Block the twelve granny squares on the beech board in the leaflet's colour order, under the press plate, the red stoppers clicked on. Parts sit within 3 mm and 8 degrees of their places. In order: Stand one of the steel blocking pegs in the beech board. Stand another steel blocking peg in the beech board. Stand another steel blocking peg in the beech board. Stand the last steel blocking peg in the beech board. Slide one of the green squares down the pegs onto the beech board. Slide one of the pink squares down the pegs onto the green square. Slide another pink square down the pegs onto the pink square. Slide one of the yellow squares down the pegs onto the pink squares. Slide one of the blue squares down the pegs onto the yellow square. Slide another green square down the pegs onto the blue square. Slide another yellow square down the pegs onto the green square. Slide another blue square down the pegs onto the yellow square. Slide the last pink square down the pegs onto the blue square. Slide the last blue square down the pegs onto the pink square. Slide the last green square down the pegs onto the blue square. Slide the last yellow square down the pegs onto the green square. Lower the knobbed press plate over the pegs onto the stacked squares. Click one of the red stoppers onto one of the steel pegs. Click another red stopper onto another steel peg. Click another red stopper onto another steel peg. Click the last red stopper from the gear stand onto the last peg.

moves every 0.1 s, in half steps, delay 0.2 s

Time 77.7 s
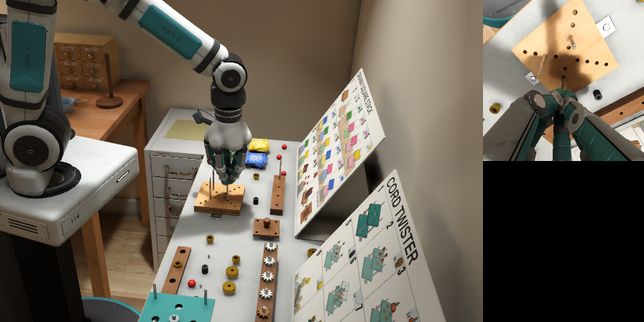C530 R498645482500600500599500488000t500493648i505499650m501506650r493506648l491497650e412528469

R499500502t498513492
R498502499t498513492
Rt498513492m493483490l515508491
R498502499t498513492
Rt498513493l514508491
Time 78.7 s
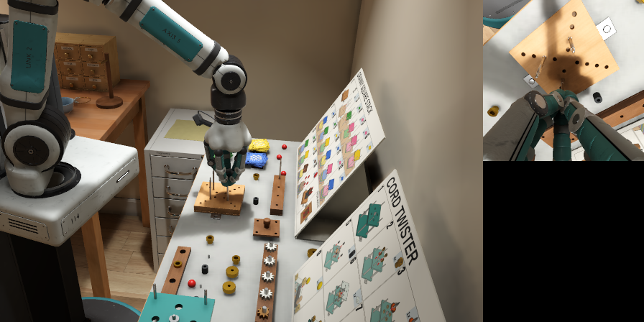C530 R498646482500600500599500488000t500494648i505500649m501508650r493506648l491497650e413528469

R498502499t498512492
R498502499t498512492
R498502499t498512492i482503490
R498502499t498512493
R498502499t498512493r513486488
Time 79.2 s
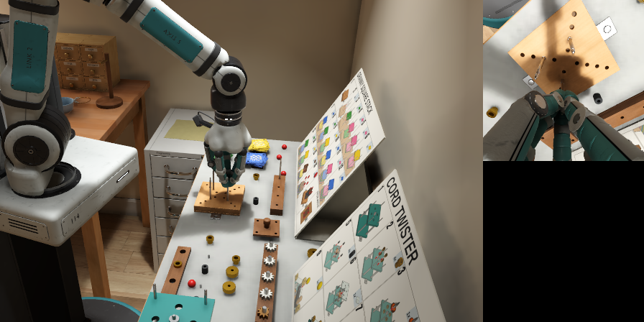C530 R498647482501600500599500488000t500494647i505500649m501508650r493506648l491497650e413528469

R498504499t498512493
R497504498t498512493
R498504496t498512493
R499502497t498512493i482502491l514506492
R500502500t498512493
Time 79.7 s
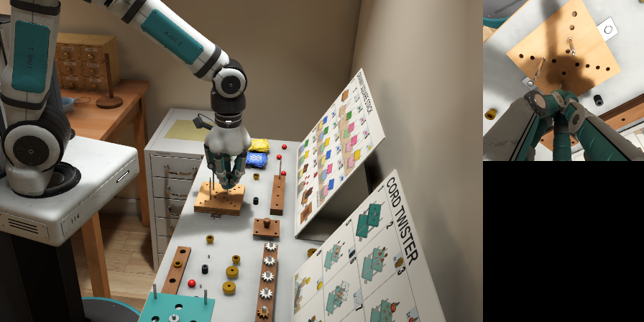C530 R498648482500600500599500488000t500494647i505501649m501508650r493506648l491497650e414528469

Rt498512493
R498502499t498512493r514487488
Rt498512493
Rt498512493
R498500499t498513493
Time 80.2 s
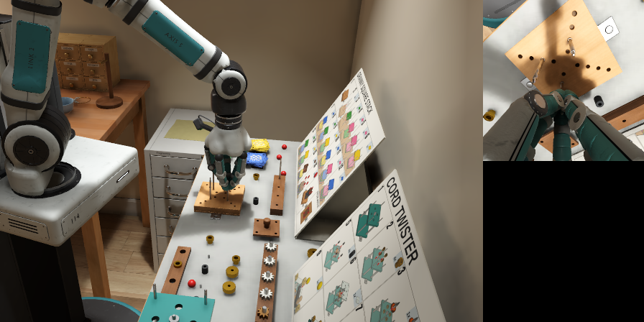C530 R498649482500600500599500488000t500494647i505500650m501507650r493506648l491497650e415528469

R498502499t498513493i481503490
Rt498513493
R498498499t498512492
Rt498512492
Rt498512492
Rt498512493i481502490
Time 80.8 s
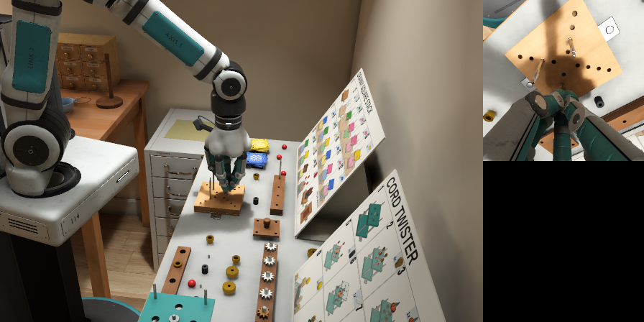C530 R498649482500600500599500488000t500494647i505500650m501507650r493506648l491497650e415528469

Rt498512493
Rt498512493
Rt499508496i488501495m495490495r509492494l508504496
Rt500501499i498500499m499498499r502499499l501501499
Rt500499500i501500500m500500499r500501500l499500499
Rm501501498l499500498
Rt500499499i503499497r500501499l499500498
Ri504499498m503502498
Rt500496499i506498498m504503498r499503499l497499499
Rt500494500i509497499m506504498r498505499l494498498
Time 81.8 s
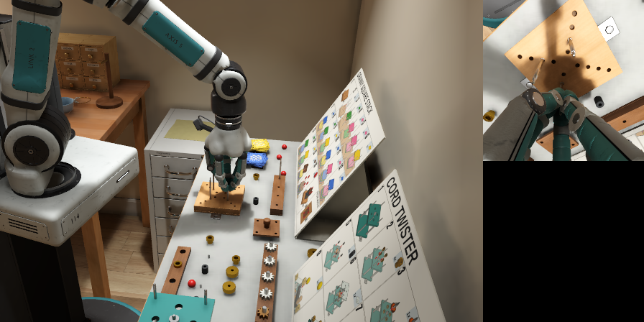C530 R498649482500600500599500488004t500491647i506500650m502509650r491508648l489496649e415528469

Rt500491500i510496499m507505498r497507499l493498498
hold
Rr499503500l497499500
Rl499500500
hold
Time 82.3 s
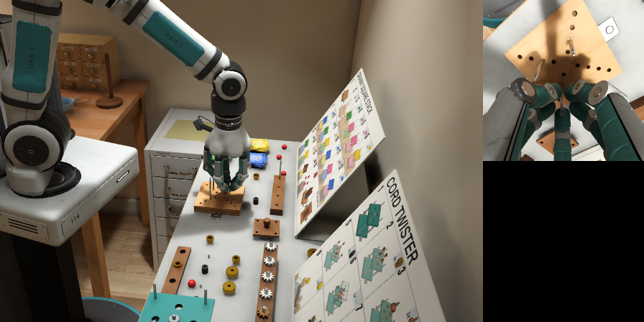C530 R498649482500600500599500488019t500482647i516496646m509514647r489514647l483494646e415528469

Ri500499500m501500500
hold
hold
R497494498
R498486496
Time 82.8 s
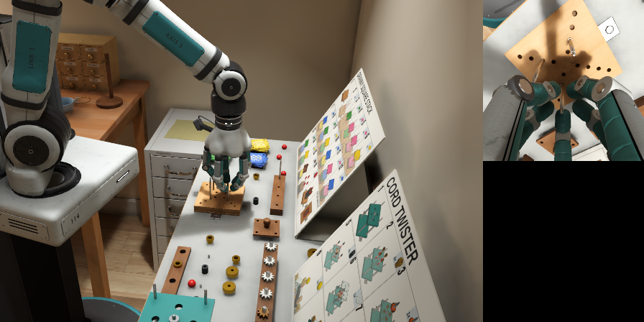C530 R498649482500600500599500488021t500482647i518494647m511515647r489515647l482494647e415528469

R499478497
R498472499
R498466499
R502464501
R509464508
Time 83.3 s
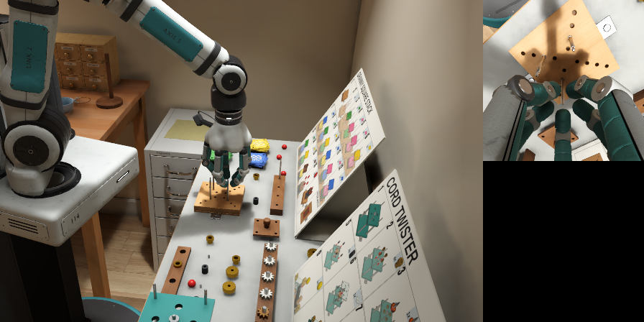C530 R498645482501600500599500488021t500482647i517494647m511515647r489515647l482494647e412528469

R520464517
R536478529
R548492540
R557500545
R558500548
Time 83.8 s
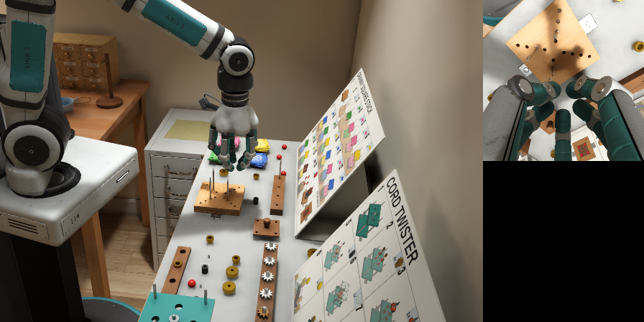C530 R504637487501600500599500488021t500482647i517494647m511515647r489515647l482494647e416528470

R559498549
R556498549
R556500547
R552500544
R547506539
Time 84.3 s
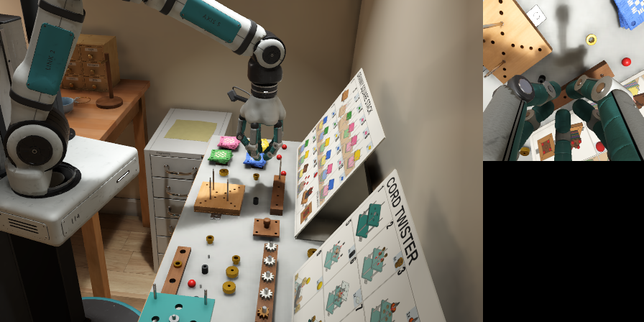C530 R519637499500600500599500488021t500482647i517494647m511515647r489515647l482494647e429532475

R538514530
R521524515
R505528503
R498524499
R497520498
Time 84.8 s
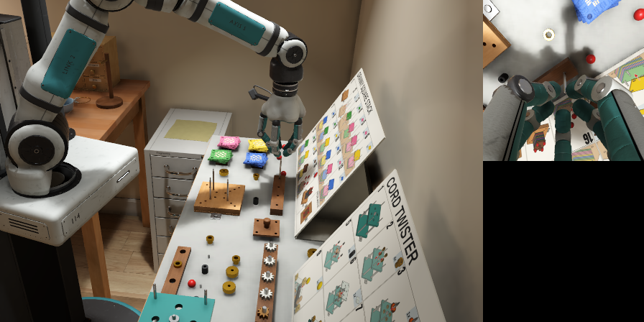C530 R531642508500600500599500488021t500482647i517494647m511515647r489515647l482494647e441539480

R497516498
R497514498
R497510498
R498508496
R499504497
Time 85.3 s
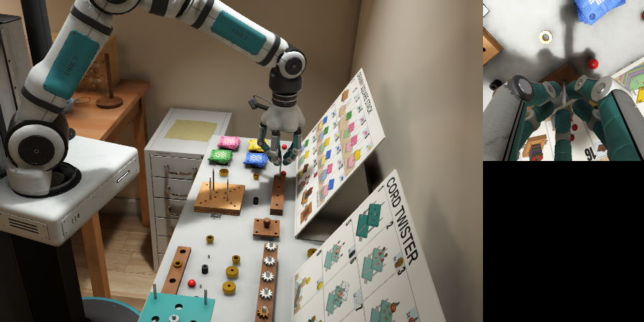C530 R530647508500600500599500488021t500482647i517494647m511515647r489515647l482494647e442540481

R498502499
hold
hold
hold
R497498501t500501500r501499500l501500500
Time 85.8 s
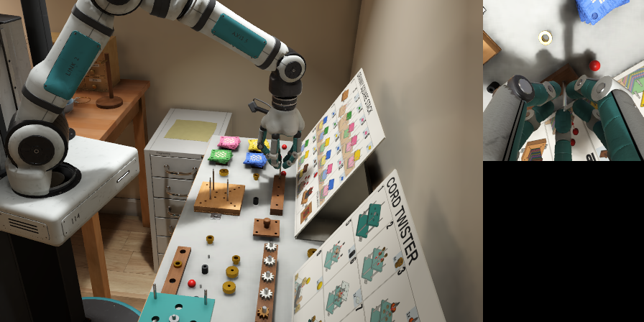C530 R530648508500600500599500488021t500482647i517494647m511515647r489515647l482494647e443540481

R496498502t500504498i495502497m497496497r504496497l505501497
Rt500502500i499501500m499499500r502499500l501500500
Rt500504500i496501500m498497500r503497500l504501500
Rt500503500
Rt500505500i496501500m498497500r502496500
Rt500505500i496501500m497496500r503496500l504502500
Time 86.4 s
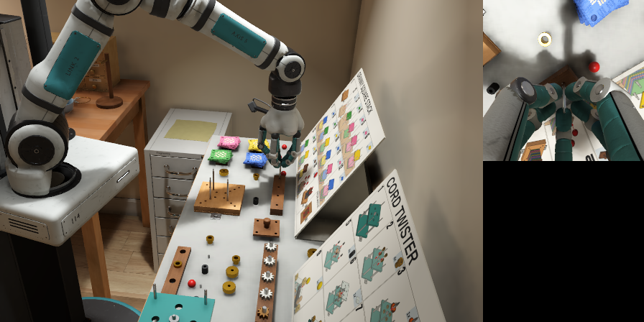C530 R530648508500600500599500488013t500486647i514495646m509513646r492512647l485495646e443540481

Ri496502500r503496500l504502500
Rt500505500i496501500m497496500r503496500l504501500
Rt500506500i495502500m497495500r504494501l505502500
Rt500506499i494502499m496495499r505493501l506502499
Ri492502501m495493501l508502501
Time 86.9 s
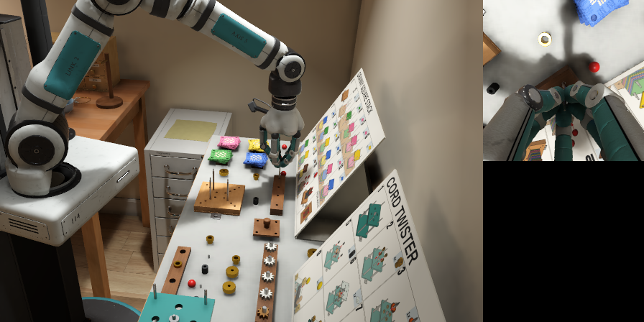C530 R530648508500600500599500488005t500490648i512497648m507510648r494509649l488496648e443540481

Rt500505497i491502499m494493499r505493497l509502499
Rt500509495i489503493m493490493r509488493l511503493
Rt500513494i486504489m491487489r510484491l515505489
Rt500513493i486505488m491488488r512483489l514504489
Rt500510495i490503493m494491492r509487492l508502494
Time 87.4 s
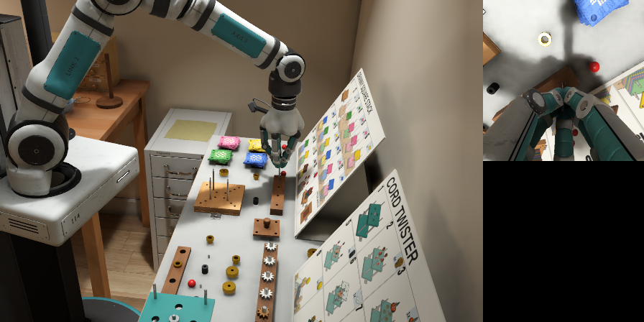C530 R530648508501600500599500488000t500493648i507497648m505506649r496507651l492498648e443540481

Ri491503494m494492493
hold
Rr509486492l507502496
R497496501
R497492501
R498488499
R498484499t500510494m493492494l506501497
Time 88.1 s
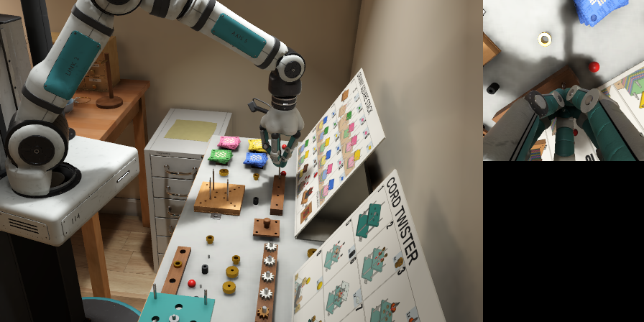C530 R530648509501600500599500488000t500493648i507497647m506506647r497507651l492498647e443540481

R498482499
R498482499r510485491
R498482499
R498480499
R497480498
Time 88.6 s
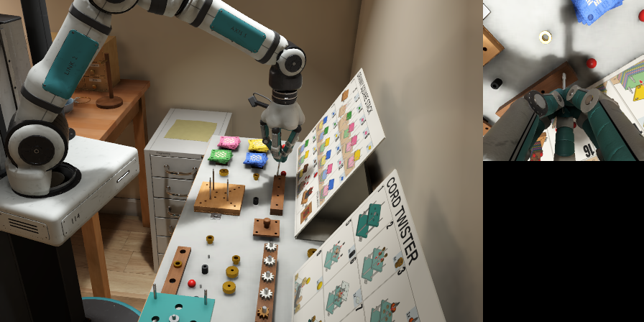C530 R530644509501600500599499488000t500493648i507498647m505506647r497507651l492498647e441539480

R493478496t501511494i491504495l506502497
R485476493t501511494i492503496
R472482488
R459492479t501511494i491504495
R449496473
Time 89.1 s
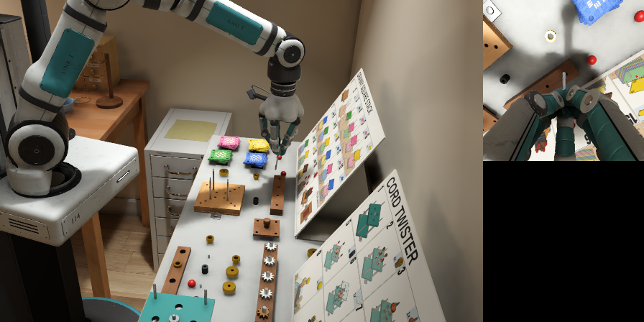C530 R528639508501600500599499488000t500493648i507498647m505506647r498507650l492498647e439537480

R442496468
R440496467
R438498466
R439498469
R441498470i490503493r508484491
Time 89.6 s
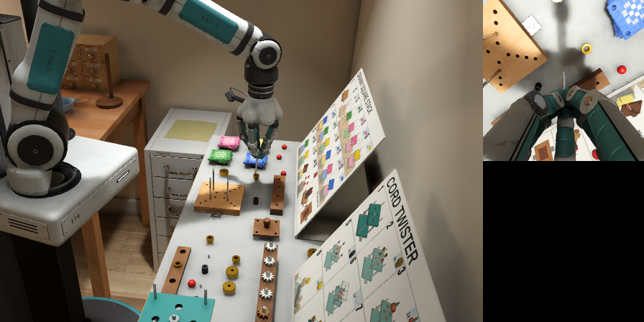C530 R513639499501600500599499488000t500493648i507498647m505506647r498507650l492498647e424531474

R447498472
R453502473
R467510482t501512493i489504493m492490493r509483490l507502496
R480518490t501511493i490503494m493491493r508484491
R492518495
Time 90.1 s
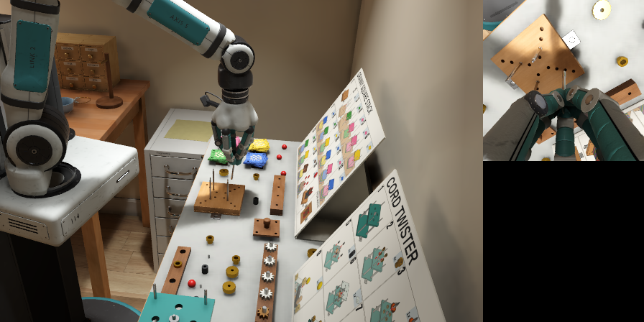C530 R500639493501600501599499488000t500493648i507498647m505506647r498507651l492498647e414528471

R497514498t501511494m493491494
R498508499t501511494
R498506499
R498506499
R498504499
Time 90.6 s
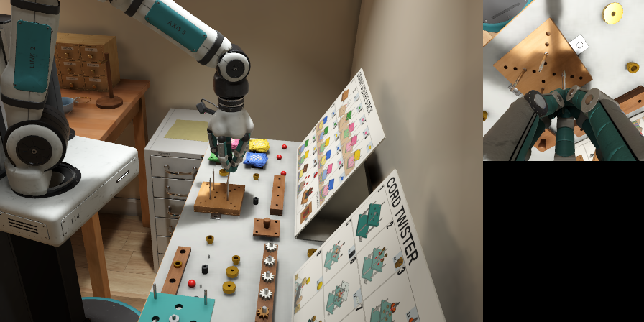C530 R499643492500600500599500488000t500493648i507498647m505506648r498507651l492498647e414528471

R498502499
hold
R497500501
hold
Rt501511494r507483491
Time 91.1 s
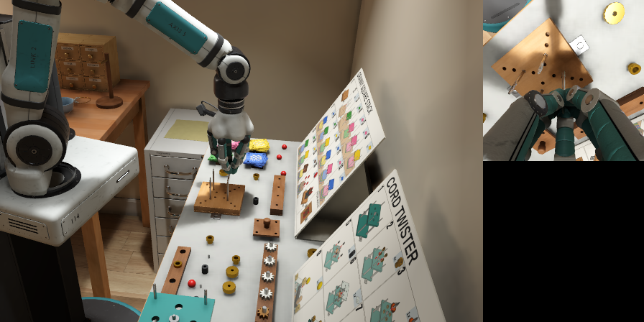C530 R499644492501600500599500488000t500493648i507498647m505506648r498507651l492498647e414528471

hold
hold
R497498498498500499500
R497498498498500496500
R497498501494500494500
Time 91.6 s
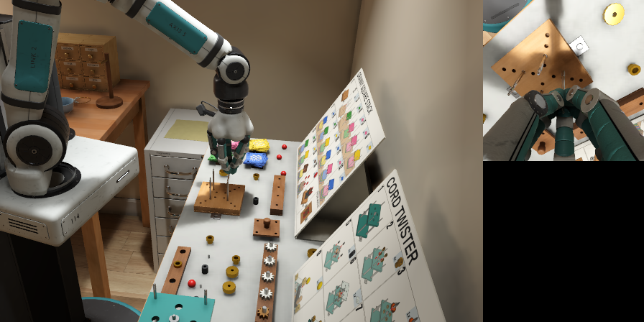C530 R499644492501600500599499488000t500493648i507498647m505506648r497506650l492498647e414528471

R497498501491500492500
R496498500490502489500
R496498500490500489500
R496498500490500489500
R498498499492500490500
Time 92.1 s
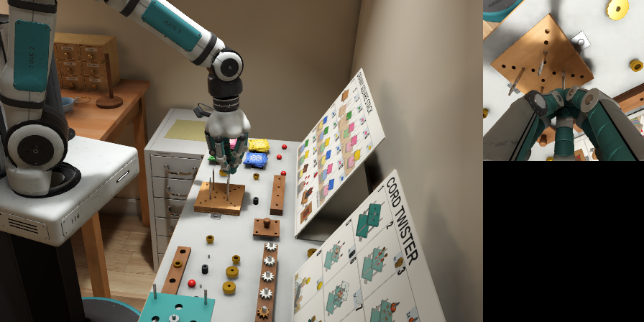C530 R498644492508599493599492488000t500493648i507497647m505506647r497506650l492498647e412528471

R498498499494500494500
hold
R498500499498500499500
hold
R498498499
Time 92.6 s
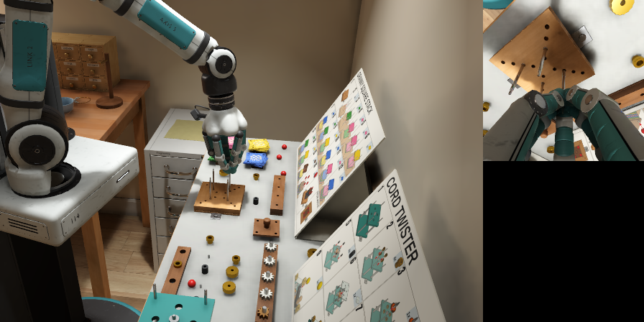C530 R498644492513598487598485489000t500493648i507497647m505506647r497506650l492498647e410527471

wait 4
R500498500i490504494r508485492
R501500498
hold
R498502499
R498502499
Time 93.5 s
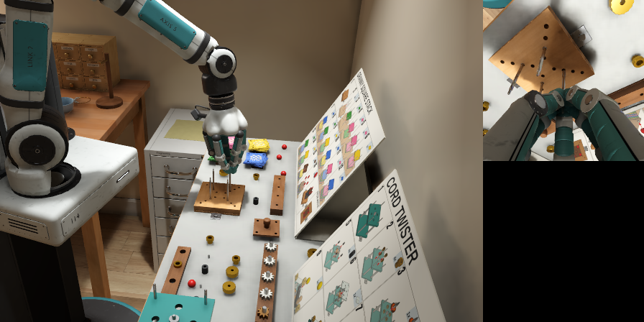C530 R499645492513598487598485489000t500493648i507497647m505506647r497506650l492497647e410527471

R498502499
hold
R498500499
R498502499i489504493r509486492
hold
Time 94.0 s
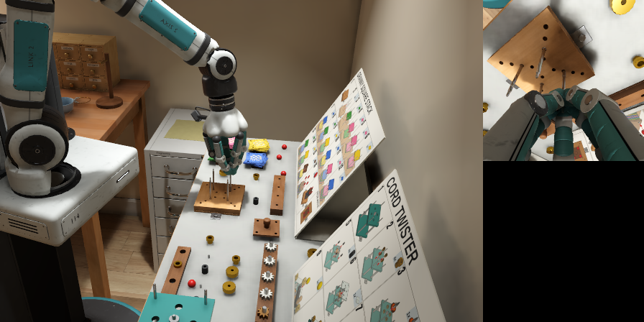C530 R499645492513598487598485489000t500493648i507498647m505506647r496506650l492498647e410527471

R497502498
R498498499t500513492i487505491m492490492r511484490l508503495
Rt500513493i487505492
hold
hold
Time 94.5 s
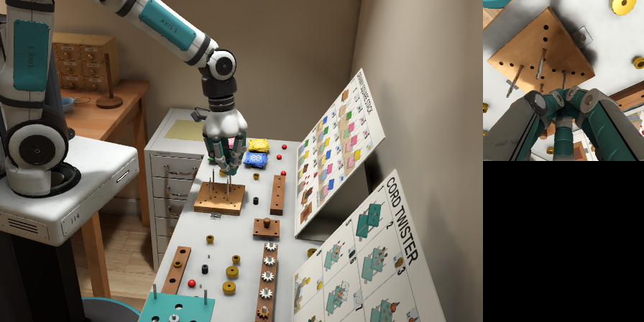C530 R499645492513598487598485489000t500493648i506498646m505506647r496506650l492498647e410527471

hold
hold
R498498496t500511494i489504493m494491494r510486492l507502496
R498496496m494492494
Rr511486491
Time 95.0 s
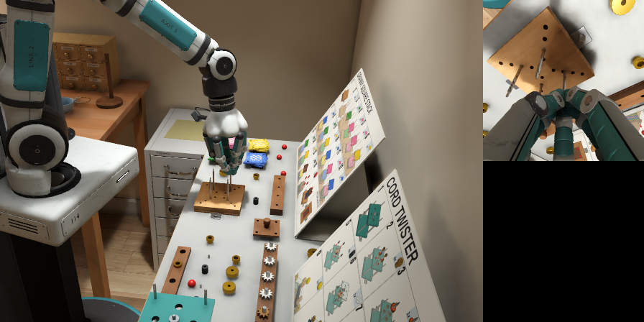C530 R499645492513598487598485489000t500493648i506498647m504506647r496506651l492498647e410527471

R497496498m493491494
R496498495
R498498496
hold
R498500499
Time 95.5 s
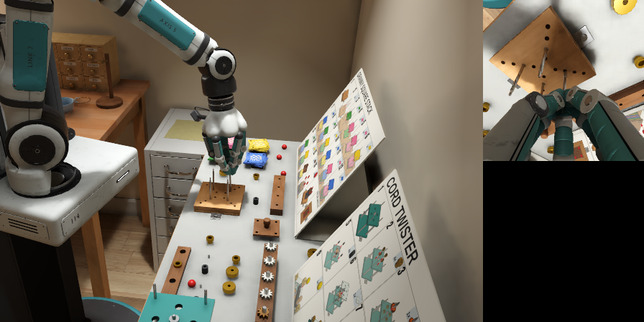C530 R498645492513598487598485489000t500493648i506498647m505506648r496506650l492498647e410527471

R498502499
R498502499i489503493r511488492
hold
R499502497
hold
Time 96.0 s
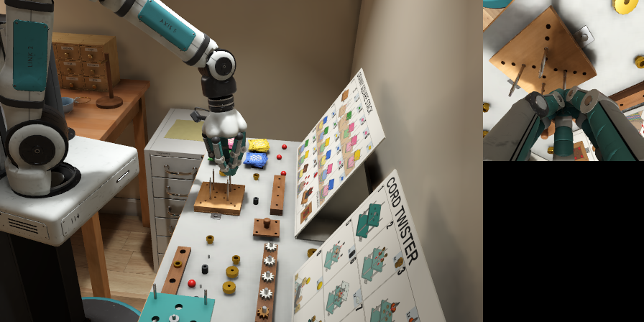C530 R498645492513598487598485489000t500493648i506498646m505506648r496505650l492498647e410527471

R498498499t500511493i488503492m493491493r512488491
R498498499t500512493i487503492m492491493r512487491
Ri490503494m492490492r513487491l508503496
Rl508502496
hold
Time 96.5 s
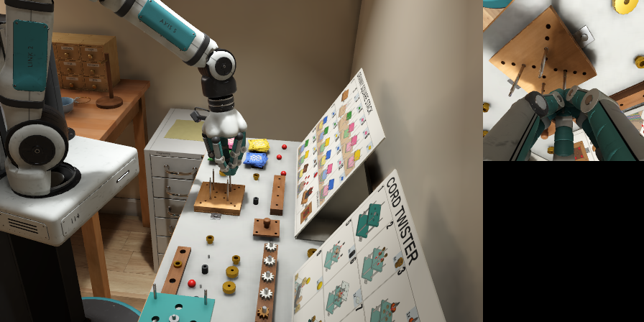C530 R498645492513598487598485489000t500493648i507498646m506506648r497505650l492498647e410527471

hold
Rt500511494i491503495m492492494r511488492l507501496
hold
hold
R497498501
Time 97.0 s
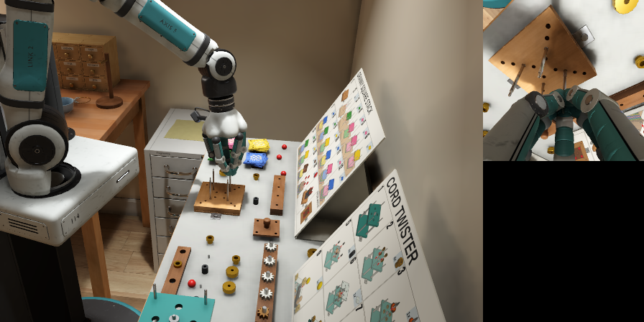C530 R499645492513598487598485489000t500494648i507498647m506506648r497506650l492498647e410527471

hold
hold
R498500499
hold
R498500499
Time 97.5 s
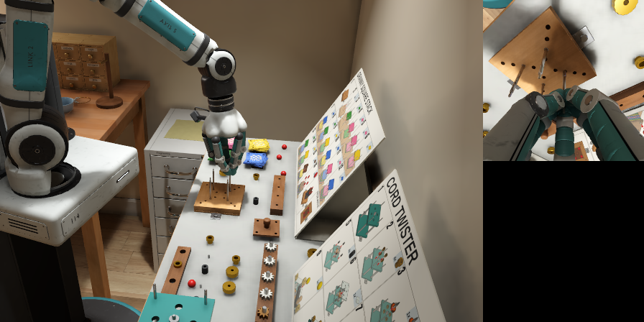C530 R498645492513598487598485489000t500494648i507498647m506506648r498506650l492499647e410527471

R498500499
R498502499
hold
R498500499
R498500499
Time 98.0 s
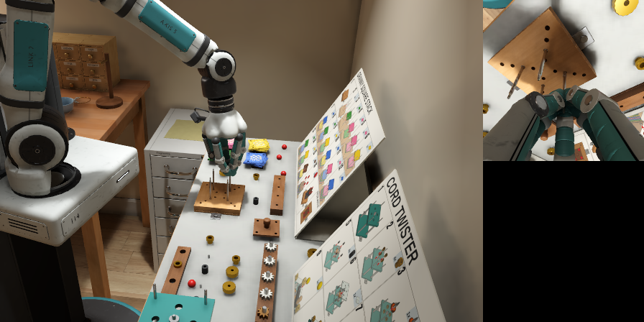C530 R498646492513598487598485489000t500494648i507498647m507506648r498506650l492499647e410527471

R498502499r510486491l507500496
R498504499
hold
R498502499
R498504499
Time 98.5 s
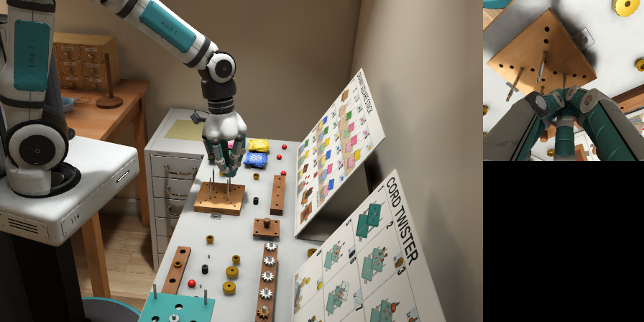C530 R498647492513598487598485489000t500493648i507497647m507505648r498506650l492498647e411528472

R498504499
R498504499
hold
R498502496r509487492
hold
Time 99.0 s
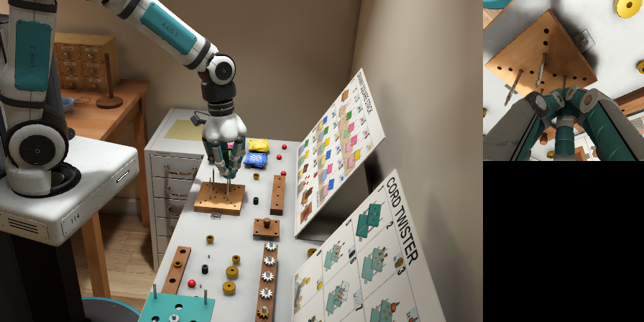C530 R498648492513598487598485489000t500493648i507497647m507505648r498506650l492498647e412528472

R498502499
hold
R498500499
hold
hold
